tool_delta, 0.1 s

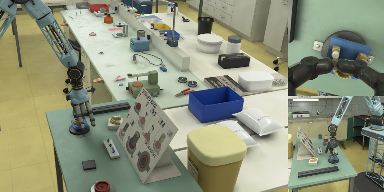R -317 1052 1712, 0 100 4, 55 3 -83, 4, tips 0 -16 158, 30 105 171, 0 11 160, -30 108 170. Camera 1974, 1 47 88, 100 -3 0

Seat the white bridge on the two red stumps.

R500500502500500500496t500503498i500500500m500495497r500506495
